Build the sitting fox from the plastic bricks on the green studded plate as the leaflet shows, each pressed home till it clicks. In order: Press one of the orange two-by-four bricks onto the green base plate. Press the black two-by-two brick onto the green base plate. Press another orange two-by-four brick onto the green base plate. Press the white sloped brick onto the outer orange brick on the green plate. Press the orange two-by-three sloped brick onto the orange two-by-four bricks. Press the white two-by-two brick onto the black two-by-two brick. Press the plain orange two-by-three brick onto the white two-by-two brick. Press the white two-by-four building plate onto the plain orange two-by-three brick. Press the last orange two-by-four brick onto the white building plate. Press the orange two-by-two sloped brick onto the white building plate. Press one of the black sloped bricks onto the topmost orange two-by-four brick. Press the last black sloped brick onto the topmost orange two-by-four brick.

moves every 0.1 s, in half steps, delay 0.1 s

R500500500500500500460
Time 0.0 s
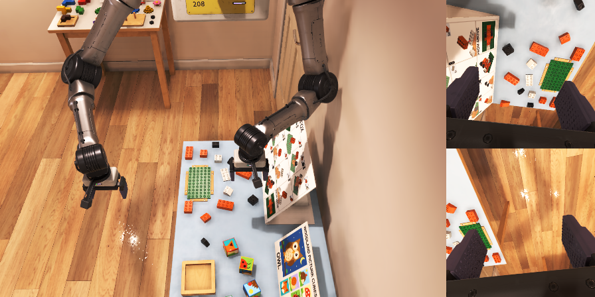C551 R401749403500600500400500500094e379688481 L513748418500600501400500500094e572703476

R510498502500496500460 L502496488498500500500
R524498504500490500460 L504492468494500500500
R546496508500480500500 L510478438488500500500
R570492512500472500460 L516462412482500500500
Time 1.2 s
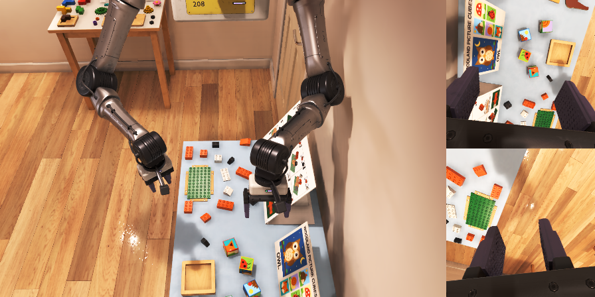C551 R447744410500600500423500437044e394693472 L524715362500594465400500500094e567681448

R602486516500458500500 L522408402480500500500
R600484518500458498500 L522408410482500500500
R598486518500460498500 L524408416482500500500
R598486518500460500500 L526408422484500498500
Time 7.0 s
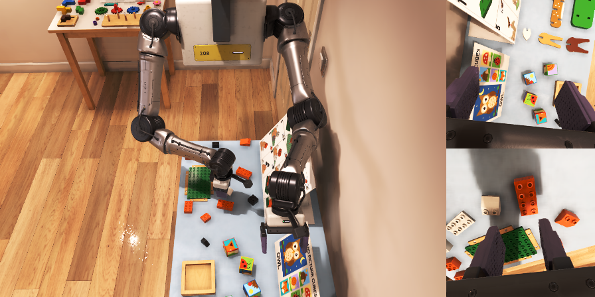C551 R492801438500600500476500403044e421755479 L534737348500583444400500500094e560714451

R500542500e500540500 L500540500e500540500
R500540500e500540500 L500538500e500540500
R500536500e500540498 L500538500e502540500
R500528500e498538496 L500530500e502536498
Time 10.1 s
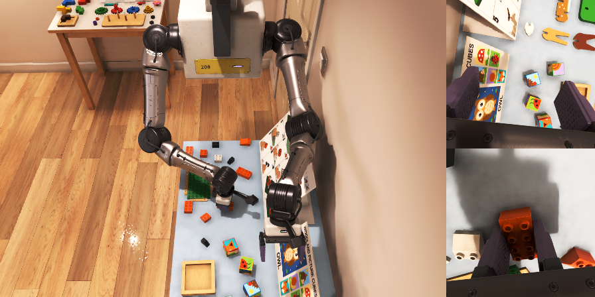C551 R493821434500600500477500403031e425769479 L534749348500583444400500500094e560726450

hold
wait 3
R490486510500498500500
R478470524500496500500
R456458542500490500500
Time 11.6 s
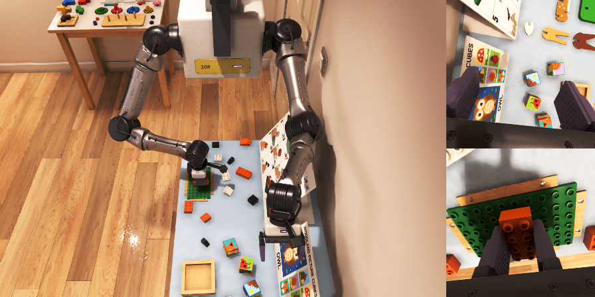C551 R467816462501600499499499400030e393768494 L533749349500583444400500500094e560726450

hold
hold
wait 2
R498506502500498500500
R498508502
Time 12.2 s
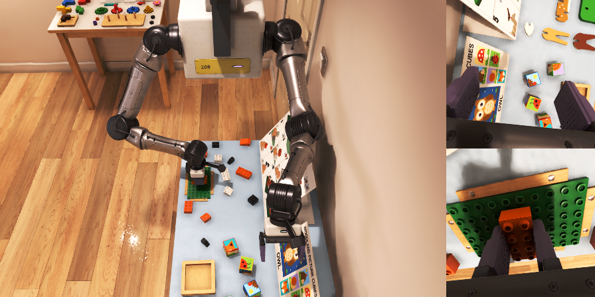C551 R466817463501600500500500400030e391768496 L534749348500583444400500500094e560726450

R498508502
R500506500
hold
hold
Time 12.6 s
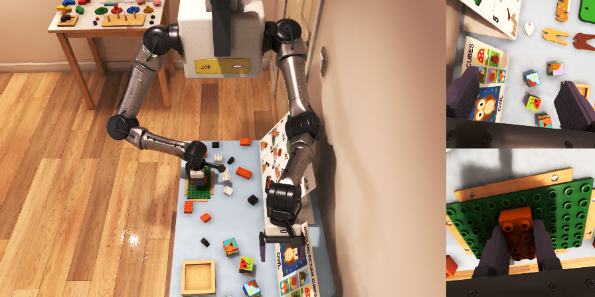C551 R466818463501600500501500400030e391768496 L534749348500583444400500500094e560726450

R500516502
R498526506
R498526506
hold
hold
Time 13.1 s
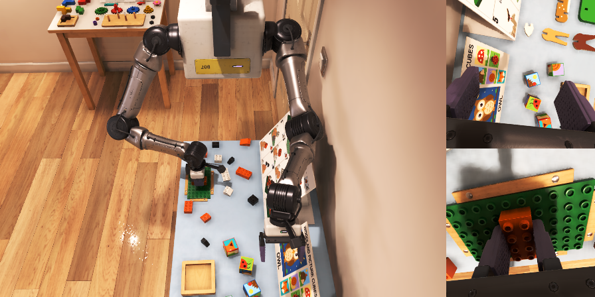C551 R466819463501600500501500400030e391769496 L534748348500583444400500500094e560726450

hold
R500510502
R500502500500500500515
R500500500500500500514
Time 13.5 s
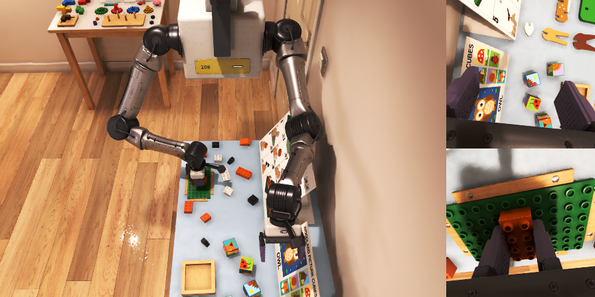C551 R466819463500600500501500400030e391769496 L534749348500583444400500500094e560727450

hold
hold
hold
hold
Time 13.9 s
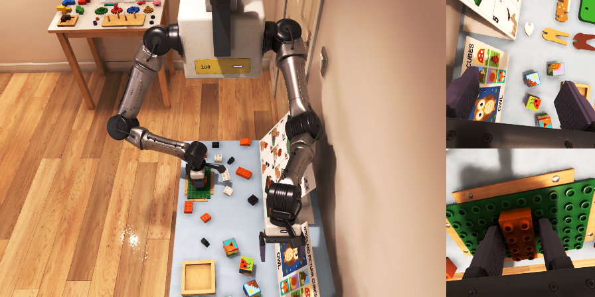C551 R466819463501600500501500400044e391769496 L534748348500583444400500500094e560726450

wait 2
R502486498
R504470498
R516462492500506500500
R530466488502514500500
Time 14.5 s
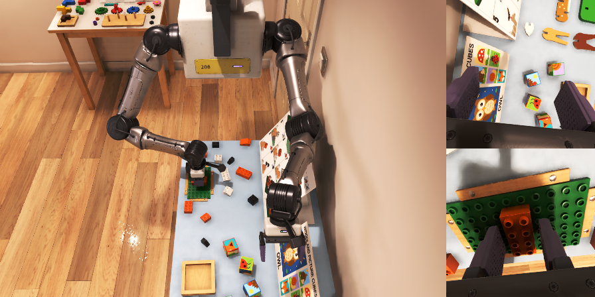C551 R466815463501600499501499400044e392768494 L534749348500583444400500500094e560726450

R562478476500526500500
R588492466500538500500
R608500460500544500500
R616500458500548500500
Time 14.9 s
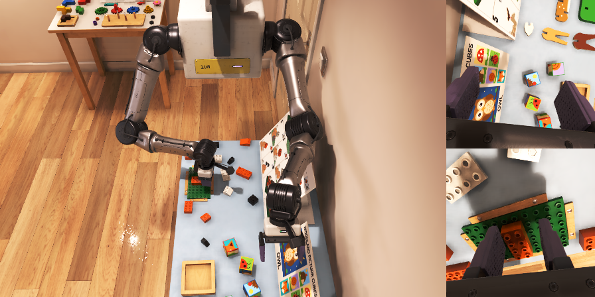C551 R481811457500600500478500402044e410773489 L534749348500583444400500500094e560726450

R616498456500550500500
R614500458500548500500
R610506458498546500500
R600512462498542500500
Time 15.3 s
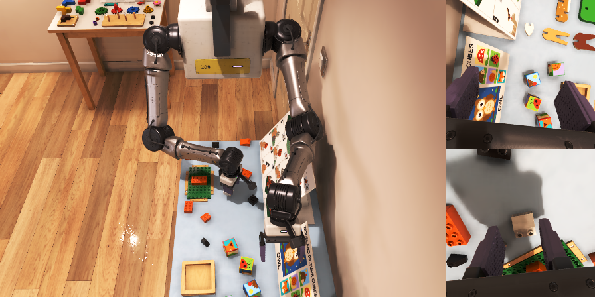C551 R502811449500600501449501414044e430774485 L534749348500583444400500500094e560726450

R574516472498532500500
R544518480498520500500
R518512490498510500500
R504506496
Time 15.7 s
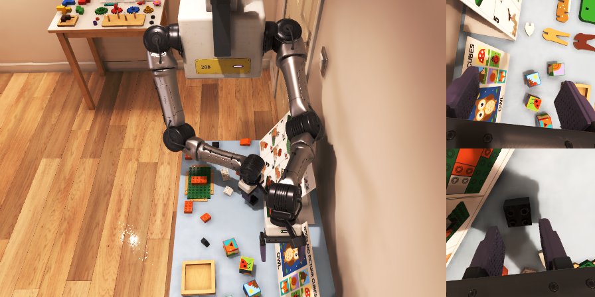C551 R519814442500600500430500429044e449771484 L534748348500583444400500500094e560726450

hold
hold
R502510500500502498500
R502520498
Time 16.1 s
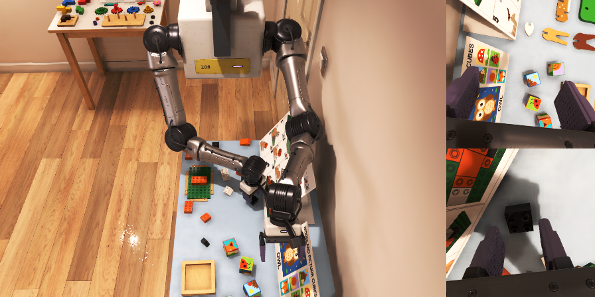C551 R520815441500600499429500430044e450771484 L534749348500583444400500500094e560726450

R502524498500502500500
R502522498
R500518500
R498512500
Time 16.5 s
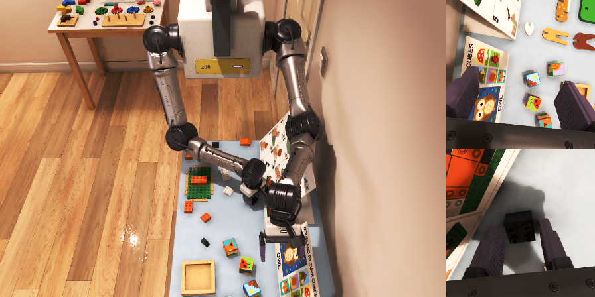C551 R520820441500600500428500431044e451772485 L534749348500583444400500500094e560726450

hold
hold
R500500500500500500460
R500500500500500500460
R500500500500500500460
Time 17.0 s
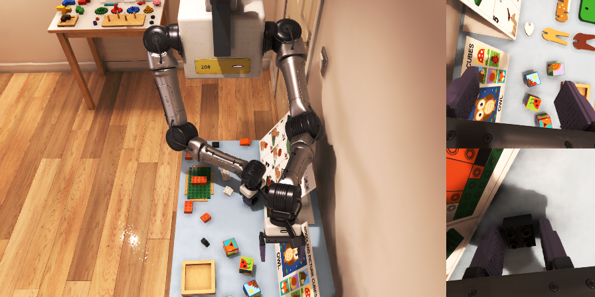C551 R520821441500600499428500431044e451772485 L534749348500583444400500500094e560726450

hold
hold
R500500500500500500463
hold
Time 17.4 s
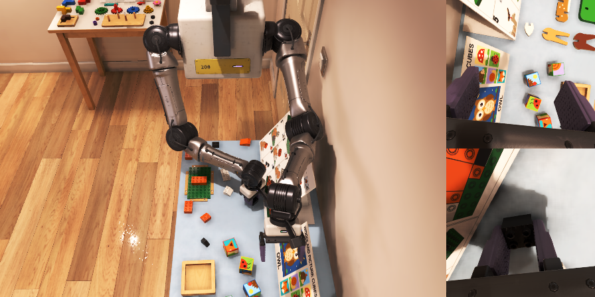C551 R520821441500600499428500431031e451772485 L534749348500583444400500500094e560726450

hold
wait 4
R486486508500506500500
R468468518500512500500
R440450538500522500500
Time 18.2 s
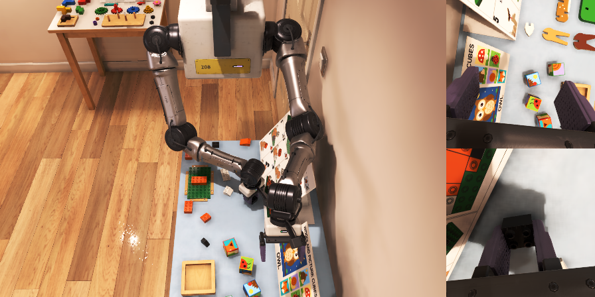C551 R517818443501600499425500434030e447774486 L534748348500583444400500500094e560726450

R418440552502532500500e420530532
R402452560502538500500
R396474560502540502500
R396490560502540502500
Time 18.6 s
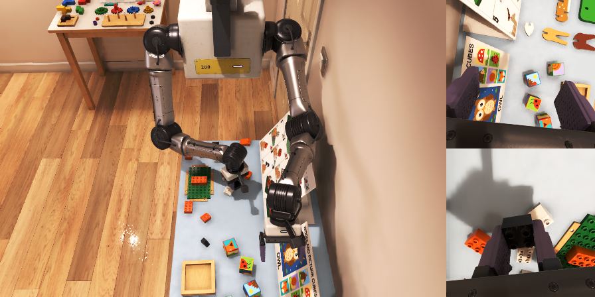C551 R500808453501600499412500452030e434779493 L534748348500583444400500500094e560727450

R396496560502542502500
R396498560500542500500
R396500558500540500500
R410502552500534502500
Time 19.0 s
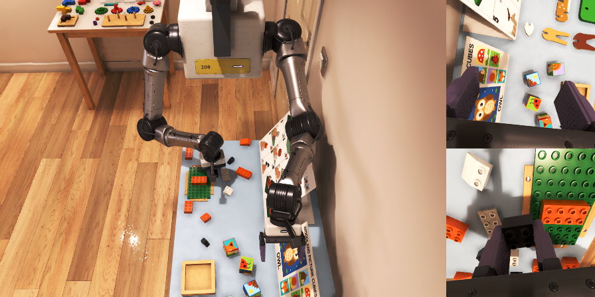C551 R475807468501600499401501485030e411784514 L534749348500583444400500500094e560727450

R430502542500526502500
R458506524500516500500
R482512510502508500500
R496528502
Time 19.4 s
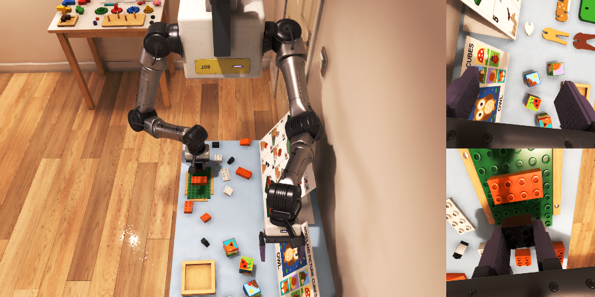C551 R465808474500600500400500498030e403784523 L534749349500583444400500500094e560727450

R500542498
R498540500
R498528500
R500514500
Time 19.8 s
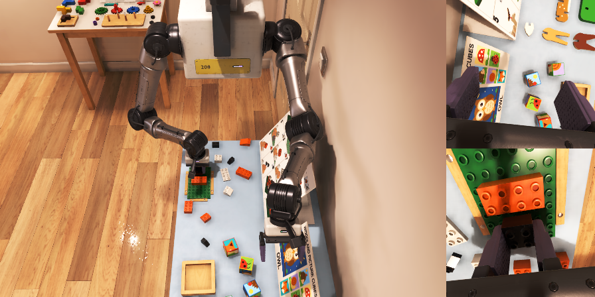C551 R465816474500600500400500498030e403784525 L534749349500583444400500500094e560727450

hold
R500500500
hold
R500500498
R502504494500502500500
R502510490
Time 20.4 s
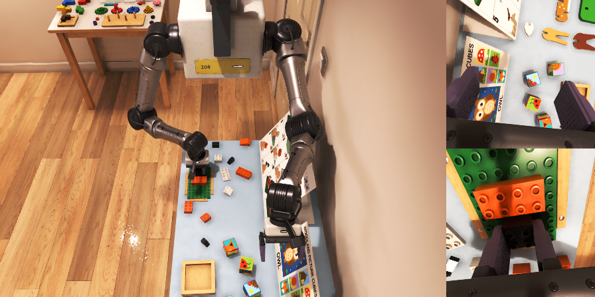C551 R465817474500600500400500498030e403784525 L534749349500583444400500500094e560727450

R502510492
R500508498
R500504500
hold
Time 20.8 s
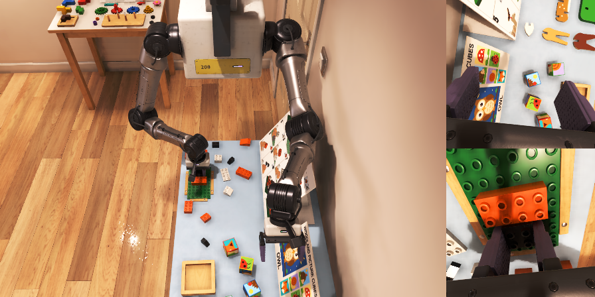C551 R465819472500600500400500499030e403785525 L534749349500583444400500500094e560727450

hold
R500510502
R500516504
R498516506
R498512506500500500500
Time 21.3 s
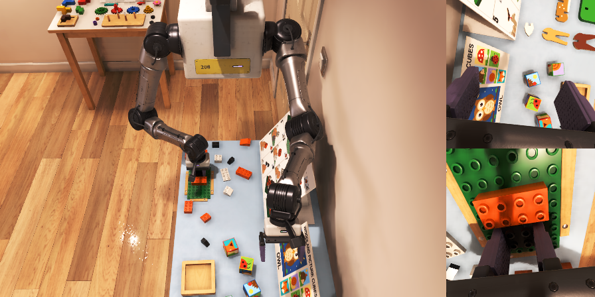C551 R465820472500600499400500499030e403784525 L534748348500583444400500500094e560726450

hold
hold
R500506502
R502502500502500500514
R502500500
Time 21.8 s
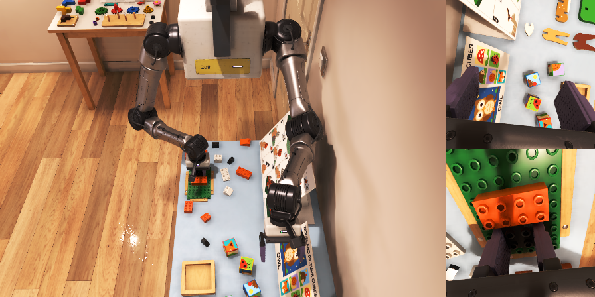C551 R465820472500600499400500499030e404785525 L534749349500583444400500500094e560727450

R502500500500500500500
hold
hold
hold
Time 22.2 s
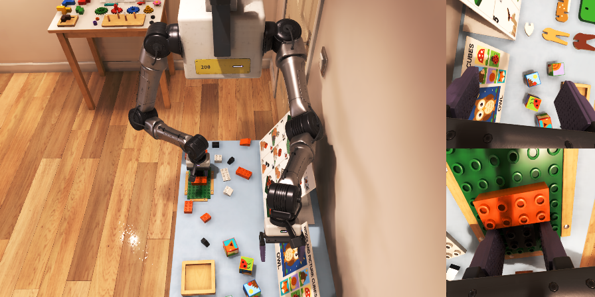C551 R466820472500600499400500499044e404785525 L534749348500583444400500500094e560727450

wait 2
R500486500
R500474500
R500470498
R502476498
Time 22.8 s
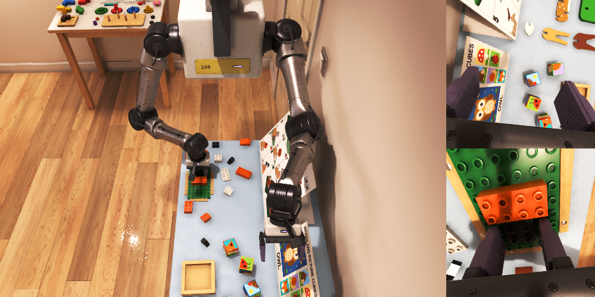C551 R466817473500600499400500499044e404785524 L534749349500583444400500500094e560727450

R514486500500492500500
R532496502500480500500
R566500502500458500500e532500454
R598500502500438500500
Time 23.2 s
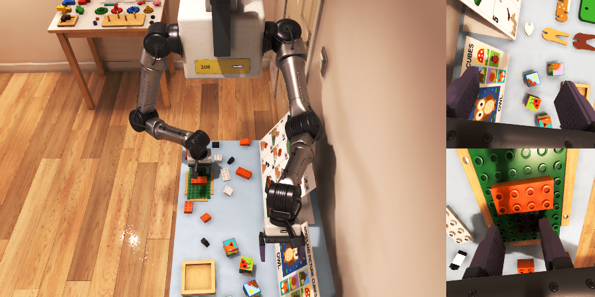C551 R470814473500600499401500488044e408785519 L534749349500583444400500500094e560727450

R620498501500424500500
R632498503500420500500
R630500503500420500500
R618502502500426500500
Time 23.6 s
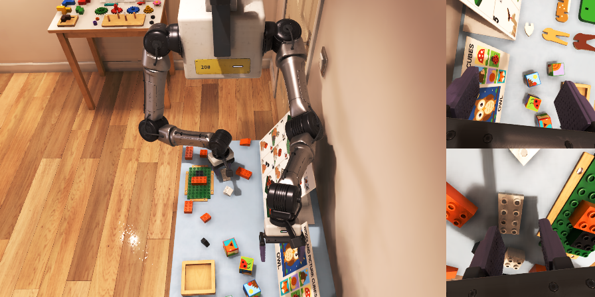C551 R497813473500600499422499437044e425783503 L534749348500583444400500500094e560727450

R586504502500446498500
R554506502502466498500
R522506502502484500500
R506502500500494500500
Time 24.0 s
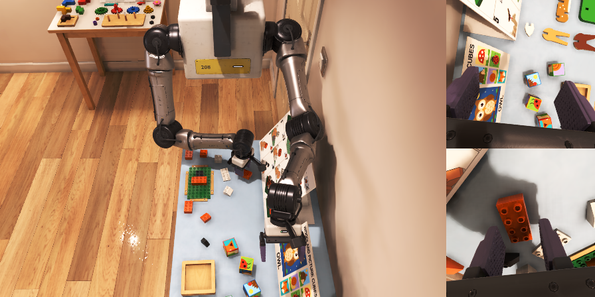C551 R513815473500600500450500414044e436781496 L534749348500583444400500500094e560727450

hold
hold
R498510502
R498520502
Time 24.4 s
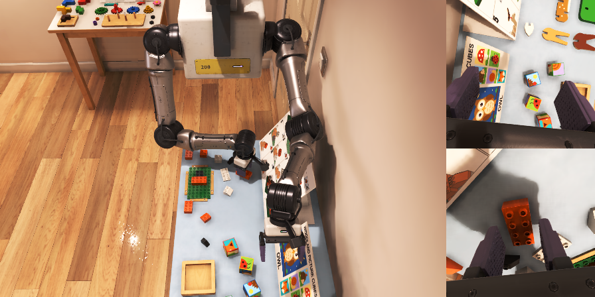C551 R513815473500600500451500413044e436781496 L534749348500583444400500500094e560727450

R500526502500502500500
R502524500
R500516498
R500508498
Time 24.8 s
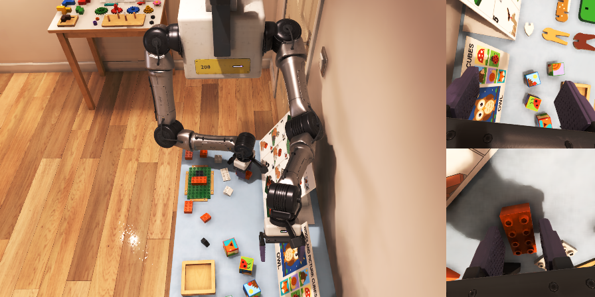C551 R513819474500600500450500413044e435781498 L534749349500583444400500500094e560727450

hold
R500502500
R500502500500500500460
R500500500500500500460
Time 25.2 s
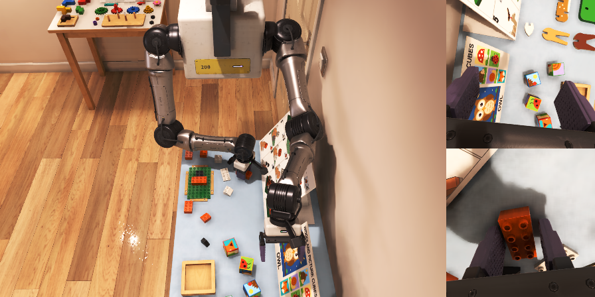C551 R513821473500600500450500413044e435781498 L534749348500583444400500500094e560727450

R500500500500500500460
hold
hold
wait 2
R500500500500500500462
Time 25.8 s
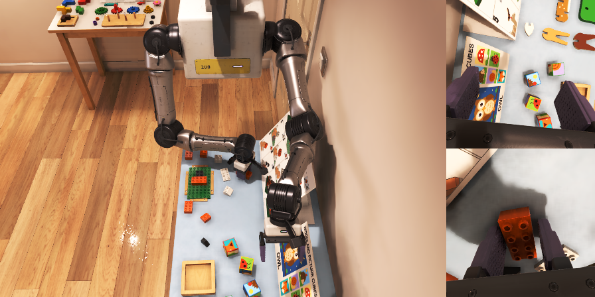C551 R513821473500600500450500413038e435781498 L534749348500583444400500500094e560727450

hold
hold
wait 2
R484486494500508500500
R466468484500520500500
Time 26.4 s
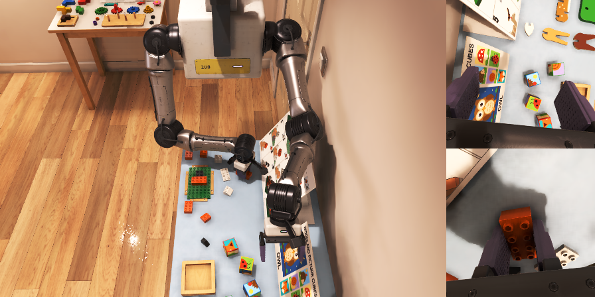C551 R513820473500600500449500414030e434781498 L534749348500583444400500500094e560727450

R436446468500540500500
R412436454500556500500
R396450446500566500500
R390476444500568500500
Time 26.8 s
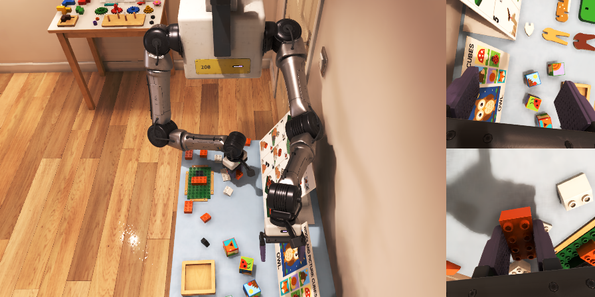C551 R501810467501600499428500430030e427782499 L534749348500583444400500500094e560727450

R386496444500570500500
R390504446500570502500
R406504452500560502500e454496516
R426502460500548500500
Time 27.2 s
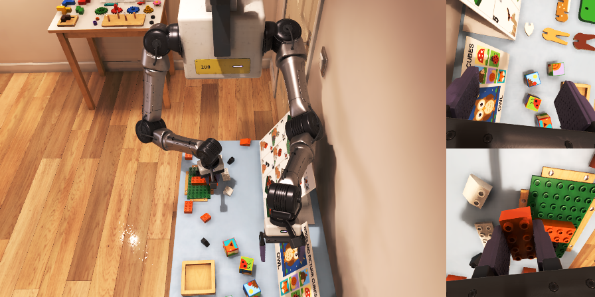C551 R474808454500600500402500480030e412782505 L534749349500583444400500500094e560727450

R454504476500528500500
R478510490500512500500
R496526498
R500538500
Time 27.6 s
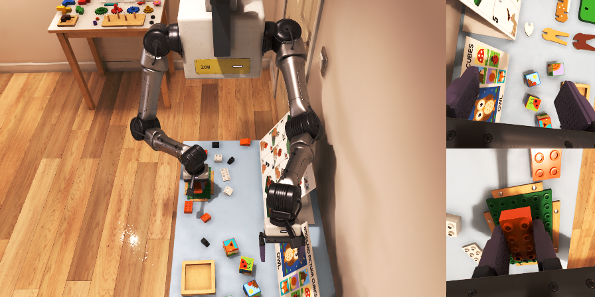C551 R466809450500600500400500498030e409781506 L534749348500583444400500500094e560727450

R500536500
R498528500
R500514500500500500500
hold
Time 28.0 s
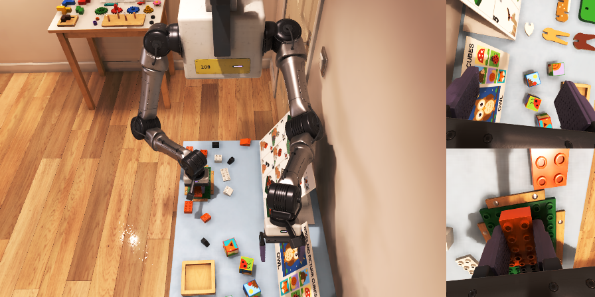C551 R465816450500600500400500498030e409782508 L534749348500583444400500500094e560727450

hold
hold
hold
R500506502
R500510506
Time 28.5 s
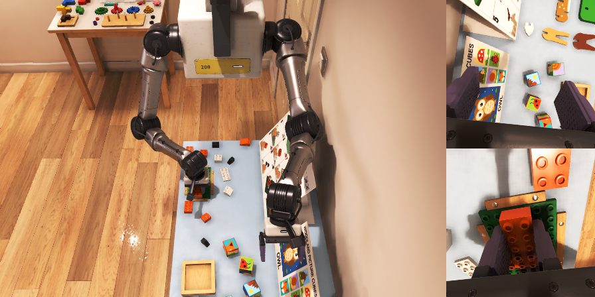C551 R465816450500600500400500498030e409782508 L534749348500583444400500500094e560727450

R500510506
R500508504
hold
hold
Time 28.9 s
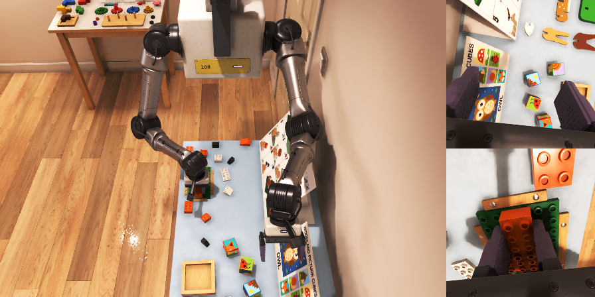C551 R465818451500600500400500498030e409782509 L534749348500583444400500500094e560727450

hold
R498514502
R498526504
R498528506
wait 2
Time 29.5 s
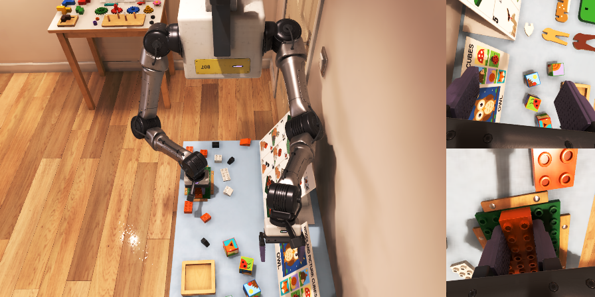C551 R466819451500600499400500498030e409783510 L534748348500583444400500500094e560726450

hold
R500510502
R500502502500502502514
R502500500
R502500500500500500500
